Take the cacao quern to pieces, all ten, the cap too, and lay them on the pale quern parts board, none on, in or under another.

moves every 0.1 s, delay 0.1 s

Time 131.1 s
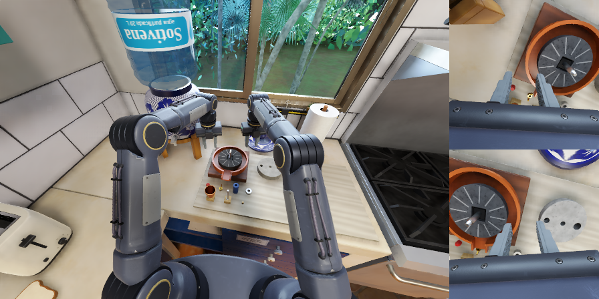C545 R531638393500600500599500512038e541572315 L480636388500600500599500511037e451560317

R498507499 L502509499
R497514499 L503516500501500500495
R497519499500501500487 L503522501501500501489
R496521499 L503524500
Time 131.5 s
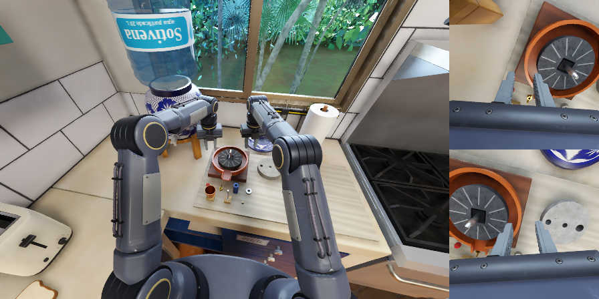C545 R530643394500600500599500512028e540574316 L481642389500600500599500511023e451562319

R495520500 L503524499500500500497
R496520500 L502524499
R498519500e495510505 L501523499
R499516499 L501518498
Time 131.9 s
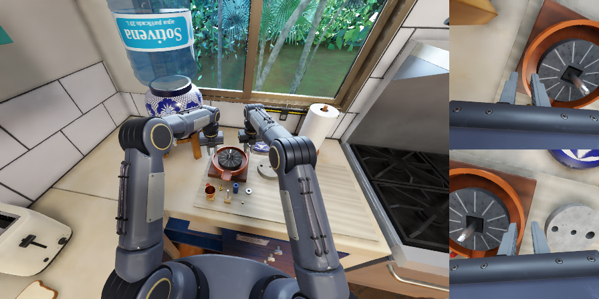C545 R528651394500600500599500511022e539576318 L482651389500600500599500511020e452564322

R500509499 L500510498
L500504498
hold
hold
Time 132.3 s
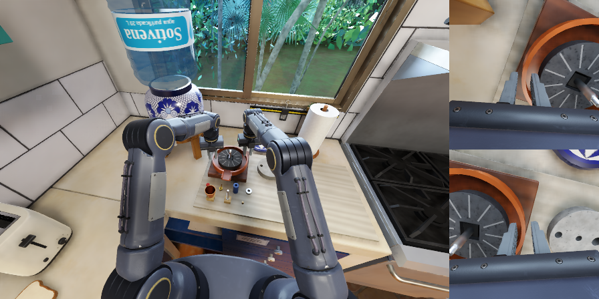C545 R528656394500600500599500511022e538578318 L482657389500600500599500511020e452566323

hold
R500502499 L501501499
R500504498 L501503499
R500507498 L500506499
R499509498 L499508498
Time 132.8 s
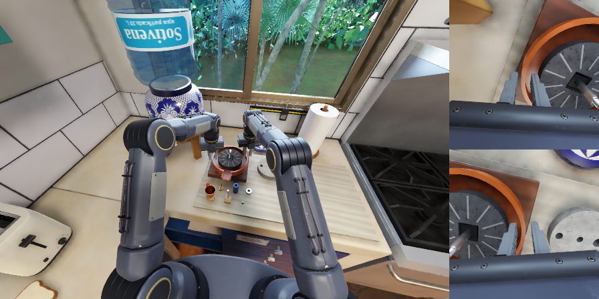C545 R528658394500600500599500511022e538578319 L482658389500600500599500511020e452567323

R499511498 L500509498500499500500
R500510498 L501509498
R500507498 L501507499
R500504499 L501505499
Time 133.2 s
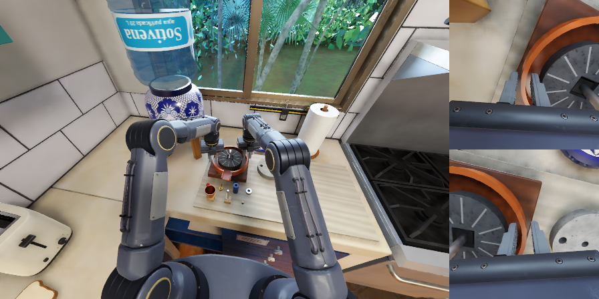C545 R528662394500600500599500511022e538579319 L482662388500600500599500512020e453568324

hold
hold
hold
R500499499500499500479 L500499499500500500480
hold
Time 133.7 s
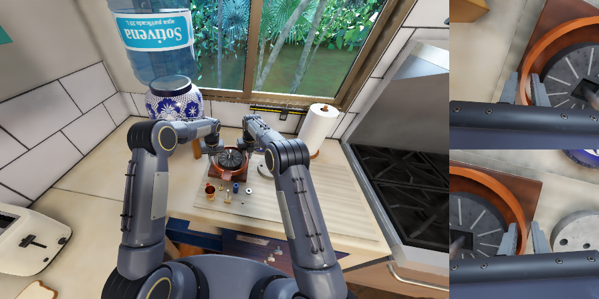C545 R527663394500600500599500511022e538580319 L483663388500600500599500512020e453568325

hold
hold
hold
hold
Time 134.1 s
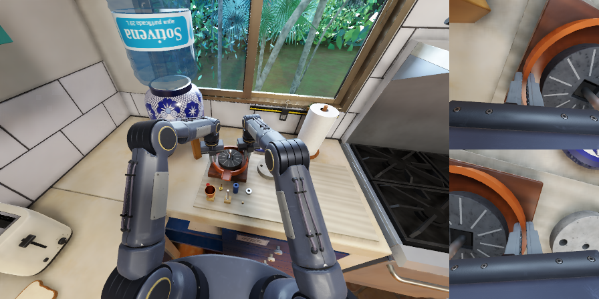C545 R528663394500600500599500513007e538580319 L482663389500600500599500513007e453568325

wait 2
R500498499 L501498498
R500497499 L501496498
R500495499 L501494498
R500492499 L502492497
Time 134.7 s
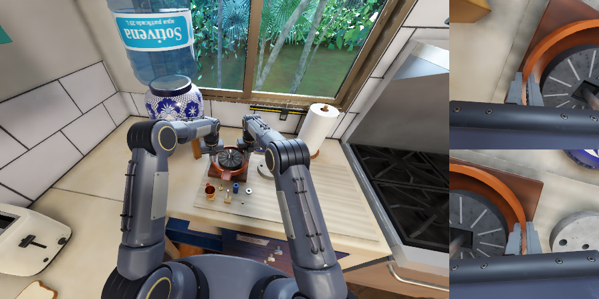C545 R527663393500600499599500514006e538579319 L482663388500600500599500514006e453568324

R500490500501502500500 L502490497
R500489500 L501490497
R499490500 L501490497
R499491500 L501491497
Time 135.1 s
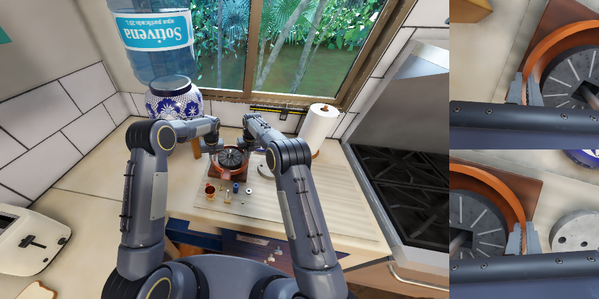C545 R527660393500600500599500514006e538578318 L482661388500600500599500514006e453567323

R500492500 L502492497
hold
hold
hold
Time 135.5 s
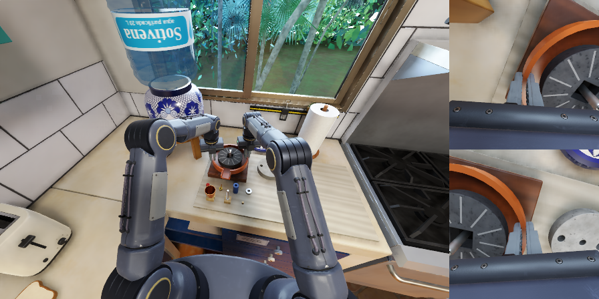C545 R527659393500600500599500514006e538578318 L482660388500600500599500514006e453567323

R500494500 L501494497
R500492500 L501492497
R500489500 L502489497
R500487500 L502488496
R500486500 L501487496
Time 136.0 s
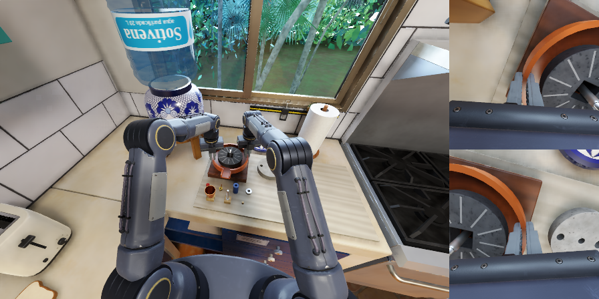C545 R527657393500600500599500514006e538577317 L482657388500600500599500514006e452566322

R500486500 L501486497
R500483500 L501483497
R501481501 L501482498
R501480501 L502479498
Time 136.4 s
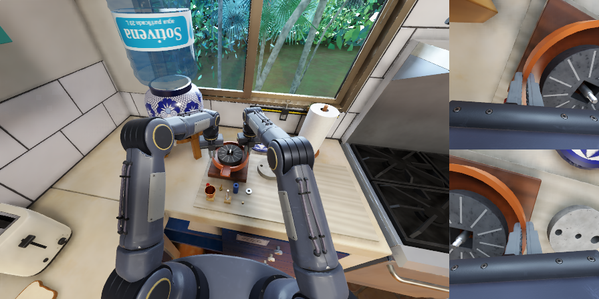C545 R527652393500600499599500514006e538576317 L482652388500600500599500514006e452564321

R501479500 L502477498
R501477500 L503477498
R501477500 L503478497
R500477500 L502478497
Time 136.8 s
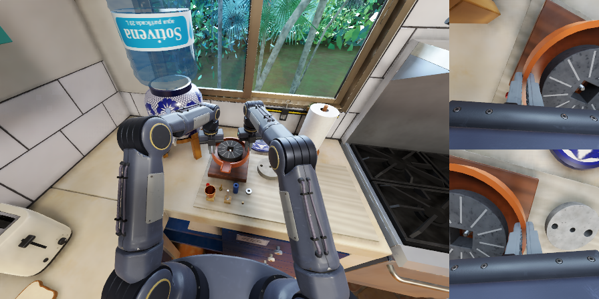C545 R527645393500600499599500513006e539574316 L482645388499600500599501514006e452562319

R500478499 L502478497
R500481499 L503480496
R500483499 L503483496
R500486499 L503486497
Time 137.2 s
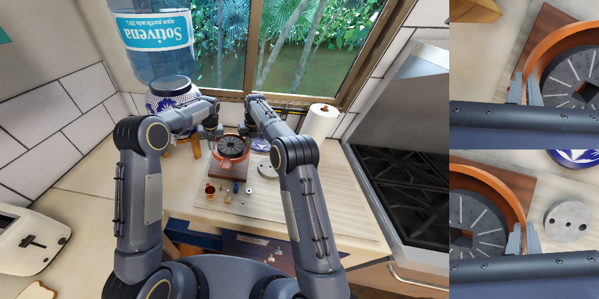C545 R527638393500600499599500514006e539573315 L482638388499600500599501514006e452561318

R500488500 L502488497
hold
hold
hold
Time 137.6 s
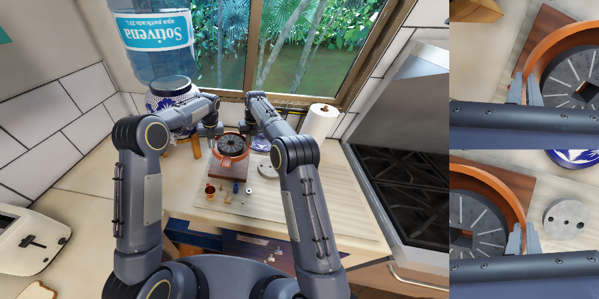C545 R527636393500600499599500514006e539573315 L482636388499600500599501514006e452560317

R501495499 L504496496
R503495499 L506496496
R506495498 L509496494
R507495496 L510496492
R510495495 L512496490
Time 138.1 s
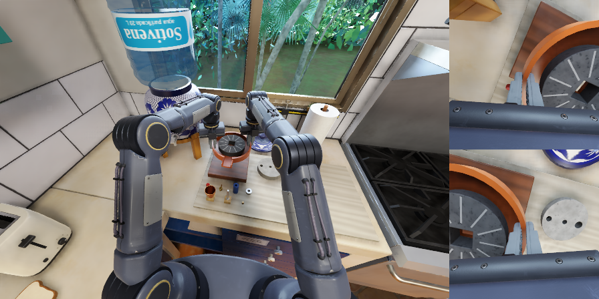C545 R530636392500600499599500514006e540571314 L484637387500600500599500514006e453560317

R511494494 L513496490
R514495494 L516496490
R515495493 L517495490
R516496491 L519496490
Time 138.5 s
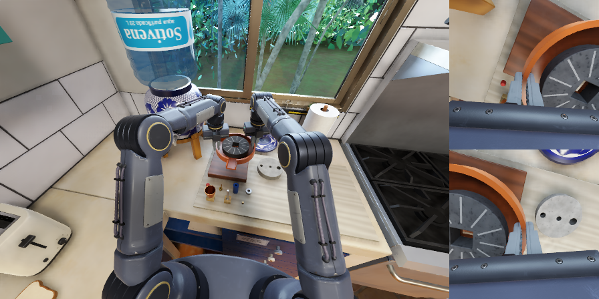C545 R535636389500600499599500514006e543567311 L490637384500600500599500514006e455559316

R516496490 L520496489
R516496490 L520496488
R516495491 L522496487
R516495491 L522496488
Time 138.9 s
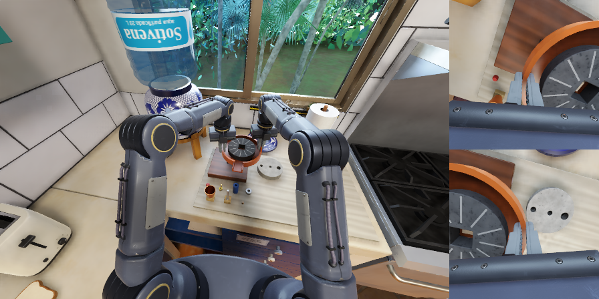C545 R541637386500600500599500513006e546564309 L496637381499600500599501514006e457558315

R516496491 L522496488
R515496491 L521497488
R515496491 L521498488
R515497491 L520498487
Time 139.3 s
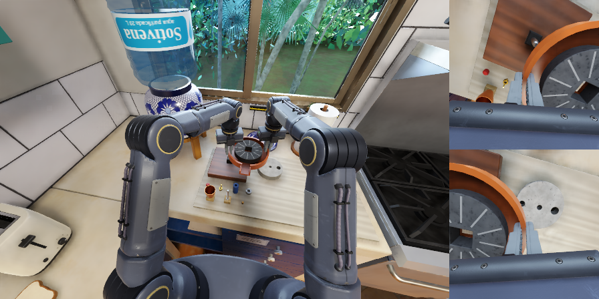C545 R549637382500600500599500513006e551559305 L504637377499600500599501514006e461558314

R515499491 L520499487
R516501492e504497497 L520501487
R515502492 L519503488
R514502493 L518503489
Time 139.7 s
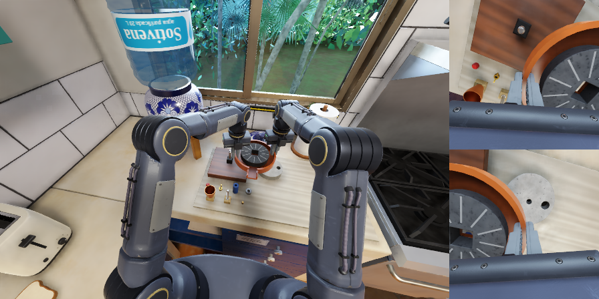C545 R557639378500600500599500514006e554557302 L511639373499600500599501514006e465558313

R514502492 L517504489
R514504493 L517505489
R514506493 L516506488
R513506494 L516506489
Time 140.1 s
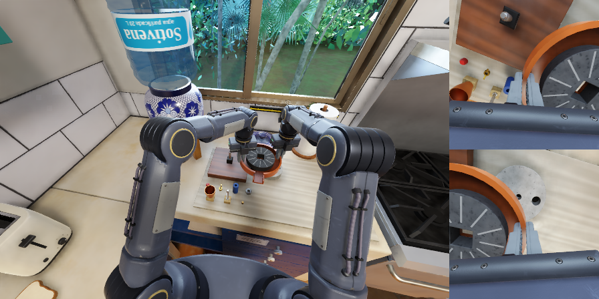C545 R563643375500600500599500514006e557556301 L518643370499600500599500514006e469559313

R512505494 L514505489
R511503494 L513504489
R510502494 L512504490
R508501496 L510502492
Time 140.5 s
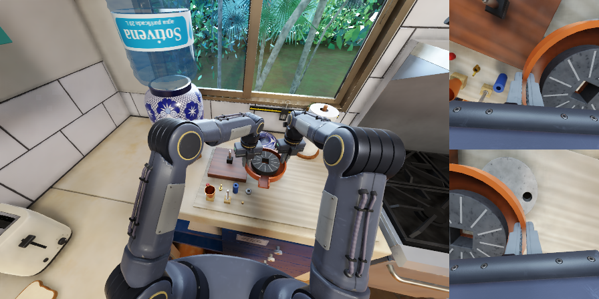C545 R568646372500600500599500514006e559556300 L523646367500600500599500514006e472560313

R506501498 L509501493
R504499499 L507500494
R502498499 L505499495
R501496499 L503497496
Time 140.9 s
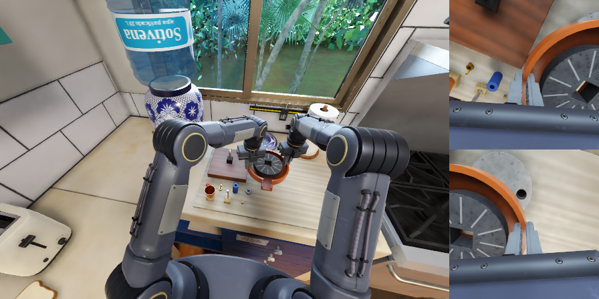C545 R570648371500600500599500514006e560556300 L525648366500600500599500514006e473561313

hold
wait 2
R500496500 L503496497
R502496499 L505497496
R504497498 L508497494
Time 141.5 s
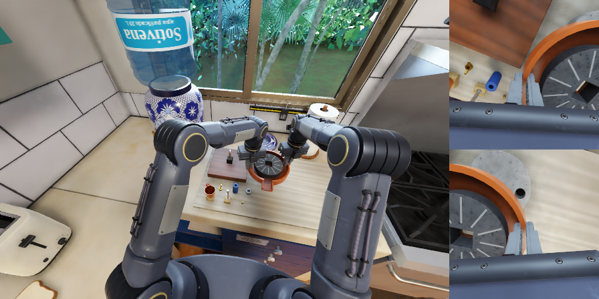C545 R571648370500600500599500513006e561556300 L526648366499600500599501514006e474561313

R506497497 L509498493
R508498496 L512498492
R510499495 L514499491
R512499493 L516498489
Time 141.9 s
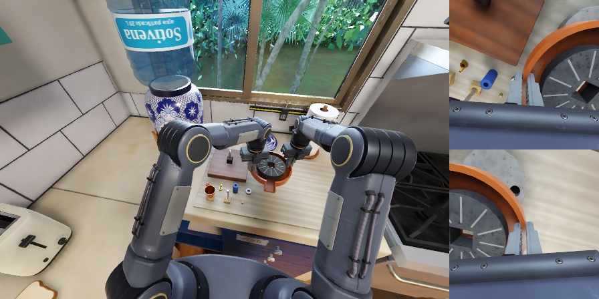C545 R574649369500600500599500514006e562555299 L529649364499600500599501514006e476562313

R514498492 L518497488
R515498492 L519498488
R516500491 L519500488
R516499491 L519500488
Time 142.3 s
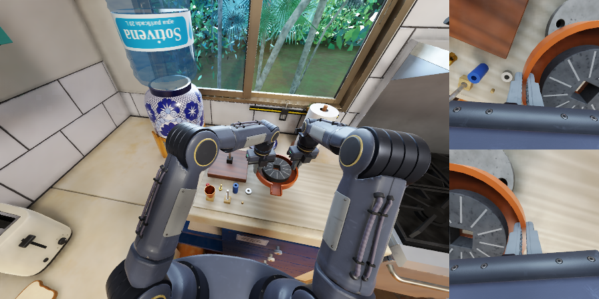C545 R580650366500600500599500514006e565555297 L535650361499600500599501514006e480563312

R517498491 L519499487e509505500
R517498492 L519499486
R518499493 L520500487
R518499492 L520500487
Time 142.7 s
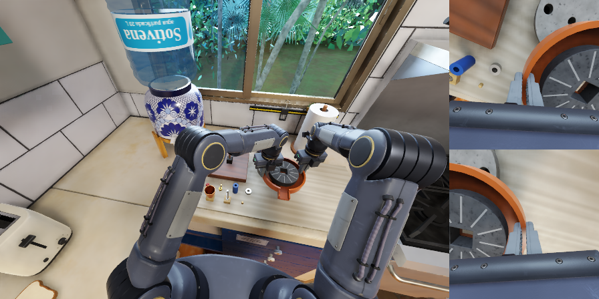C545 R589652361500600500599500514006e570554295 L544652356499600500599501514006e486566311

R517498492 L520499488
R517497492 L519500489
R517498491 L519501489
R516498491 L519501488
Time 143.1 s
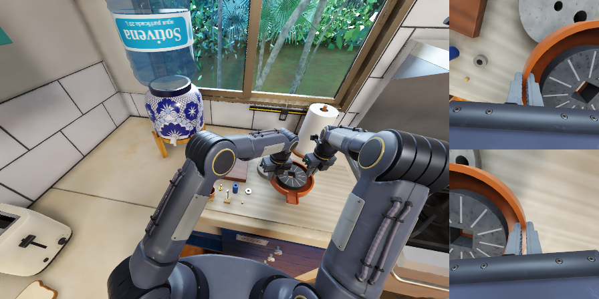C545 R597653358500600500599500514006e573554294 L552654353500600500599500514006e491569310

R515497491 L518500487
R515497491 L518501487
R515499491 L518501487
R513501492 L517502489
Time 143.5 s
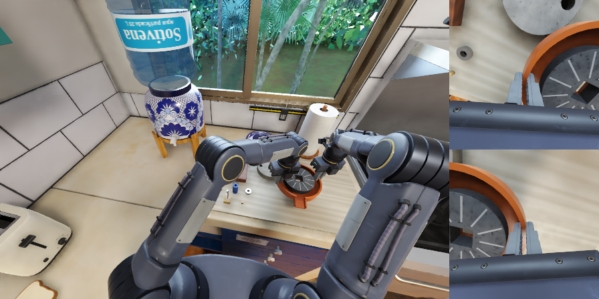C545 R604654354500600500599500514006e576554292 L558655350500600500599500513006e495571309

R511503493 L515504490
R508506495 L512506491
R505508496 L509508492
R502509498 L506510494
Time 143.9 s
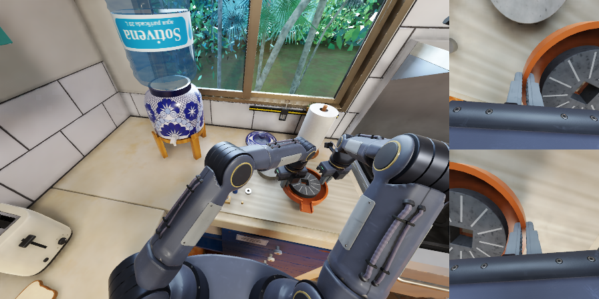C545 R610658351500600500599500514006e579556293 L564659347500600500599500513006e501576308

R499510499 L504511495
R498511500 L502511496
R497510500 L501509496
R497508500 L501507496
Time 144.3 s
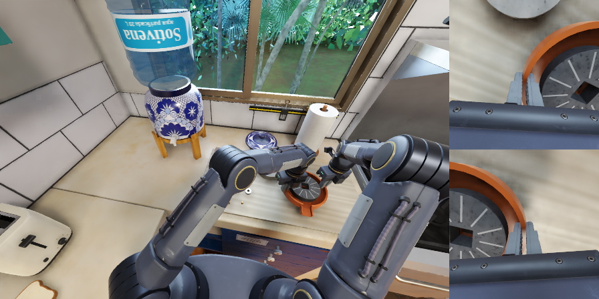C545 R611665350500600500599500514006e580558295 L565665346499600500599501513006e502578309

R496506501 L501505496
R496504501 L500503497
R496501501 L501501497
R497498501
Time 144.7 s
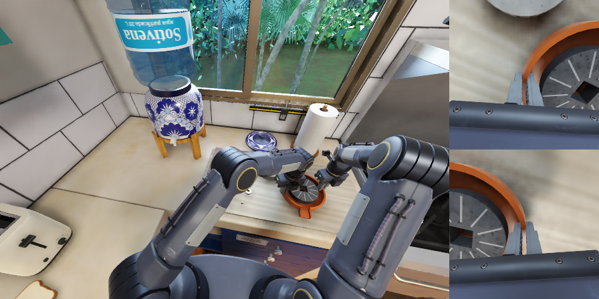C545 R611669350500600500599500514006e581560296 L565669346499600500599501513006e503579309

hold
hold
R497496501
R497497501 L501497498
R498498501 L501498498
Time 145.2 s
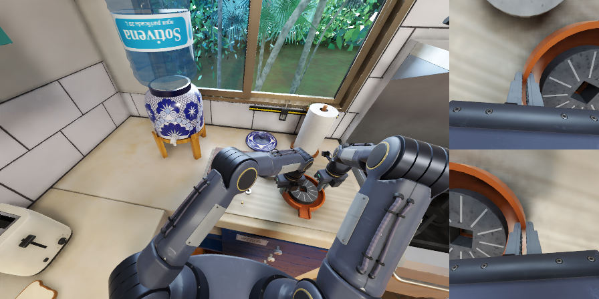C545 R611669350500600500599500513006e581560297 L565669346499600500599501513006e503580309

R498499501 L501499497
R498500501 L501499497
R497500501 L501500497
R497500501 L501500497
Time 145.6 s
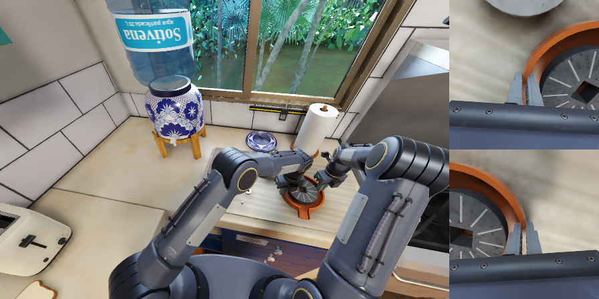C545 R611671350500600500599500514006e581561297 L565671346499600500599501513006e503580309

R498500501 L501500496
R498501501 L501501496
R498503501 L501502496
R499499499500500500500 L499499499500500500500
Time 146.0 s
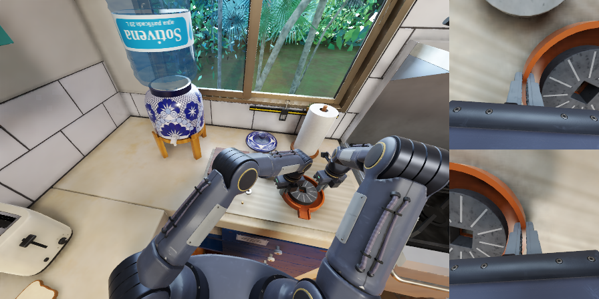C545 R611671350500600499599500514006e582561298 L566671346500600500599500513006e504581310

R498499500501501500500
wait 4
R498499501501502500514 L499499499500500500515
R498499501501503501513 L499499499500500500513
hold
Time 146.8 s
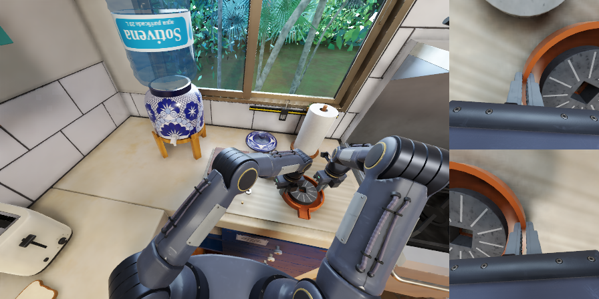C545 R611671350500600499599500514006e581561298 L565671346500600500599500514006e503580310

hold
hold
hold
L499499499
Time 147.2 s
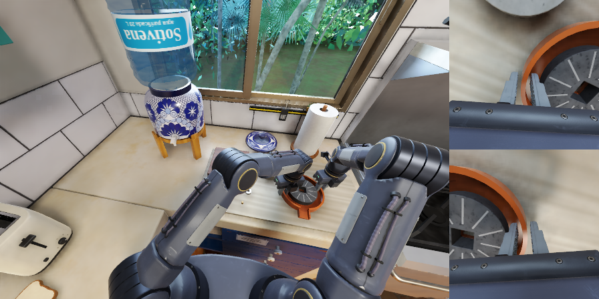C545 R610671351500600500599500512019e582561298 L566671346500600500599500514019e503581310

hold
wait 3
R498499499 L498499499
R497499500 L497499500
hold
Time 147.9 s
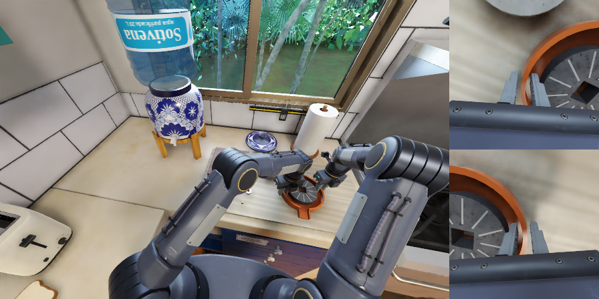C545 R610671351499600500599501512019e581561298 L565671346500600500599500514019e503581310

hold
hold
R499495499 L499491499
R500492499 L499481499500501500500
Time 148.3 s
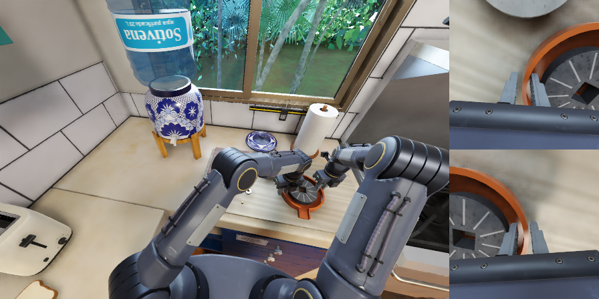C545 R610671351499600500599501512019e581561298 L565671346500600500599500514019e503580310

R499489499500500499500 L499471498
R498487499 L500465498
R498485499 L499459498500501499500
R498484499500500500503 L499456497
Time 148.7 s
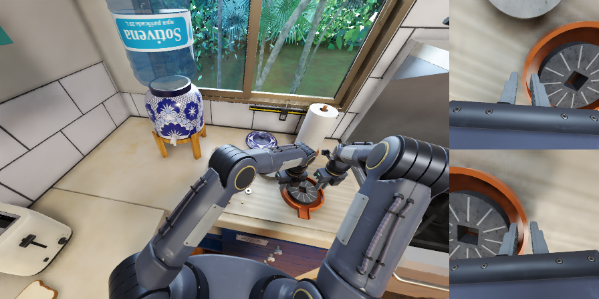C545 R610667351500600500599500512019e580559296 L565661346500600500599500513019e501576308

R497485499 L498456497500501500500
R496488498500502499508 L495460497500501500503
R495492497500504499500 L482470502500503500500
R492495496500505500514 L468483505500505500504
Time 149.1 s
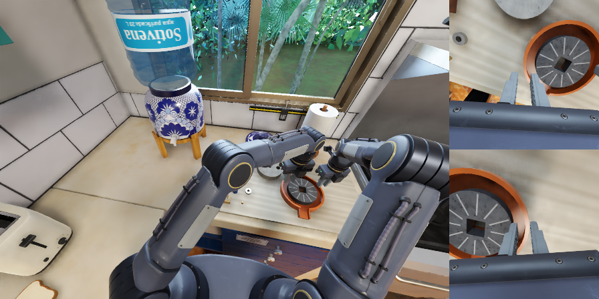C545 R609661350501600500600499510023e579556293 L564641345501600500599499511019e495567305

R491496496500505500500 L459490508500505500500
R490497497500505500506 L456492507500506500503
R491497496500506500500 L455492507500506501500
R491497496500506500506 L455491506500506500500
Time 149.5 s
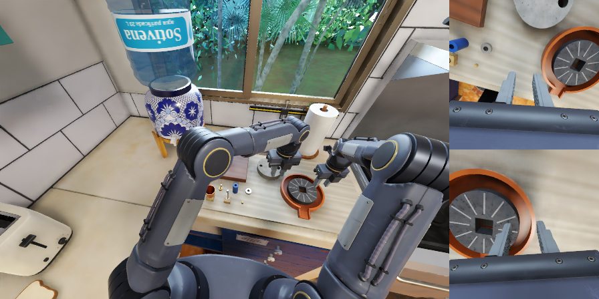C545 R606660349501600500600499503039e577555292 L549637348501600500600499503026e485560306

R491496496500506500500 L456492506500506500500
R490497496500506500506 L456492507500506500505
R490498496500505500500 L457494510500506501500
R491498496500505500505 L458496514500505501503
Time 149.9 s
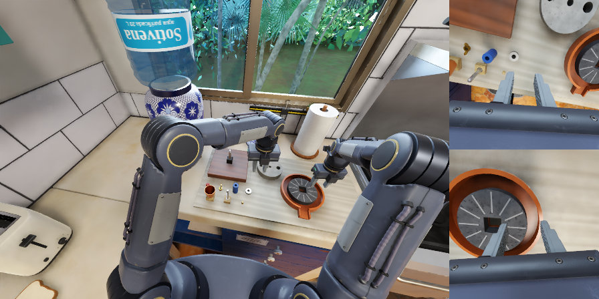C545 R603659348501600500600499494051e575553291 L531634352501600500600499494031e471553305

R491497497501506500500 L464501521500504500500
R491498497500506500504 L468506528500504500503
R492500497500505500500 L471508532500504500500
R493504497500503500500 L470509533500504500500
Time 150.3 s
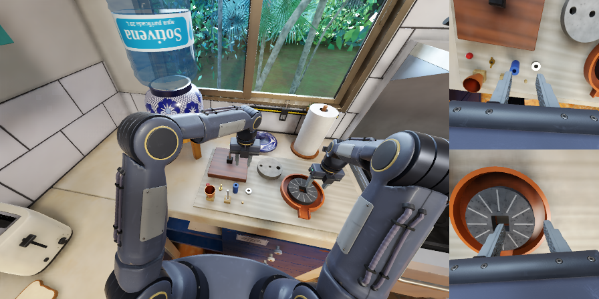C545 R599659347501600500599499485060e573552290 L514635363500600500599500487037e461553309

R496506497500502500500 L473508529500504500500
R498508498 L477506523500503501503
R499507499 L484503516
R500505499 L488503511500501500500
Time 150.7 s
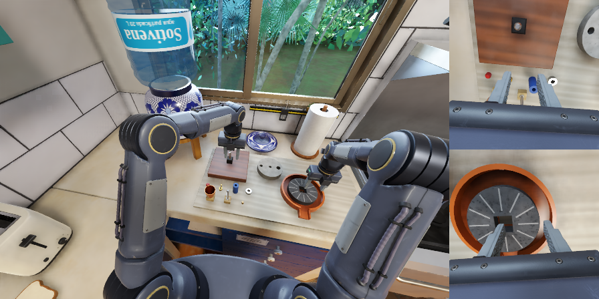C545 R598662346500600500598500482060e573552291 L504638374500600500598500482040e458557314

R500502499 L494501505
hold
L500499499501500500500
hold
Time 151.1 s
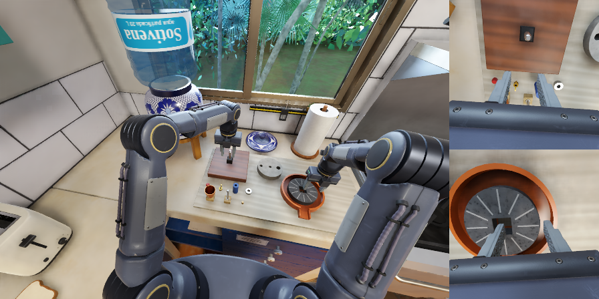C545 R598663346500600500598500482060e573553292 L501639377500600499598500481040e458558315

L499499499
hold
R499500499
R499501499
R499502499500501500500
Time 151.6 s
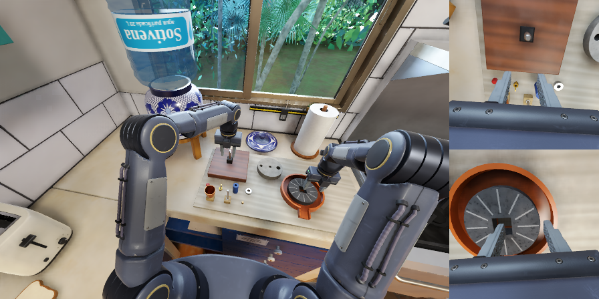C545 R598663346500600500598500482060e573553292 L501639377500600500598500481040e458558315

R499502498500502500500
R500503498500502500500
R499504498500502500500
R499504499
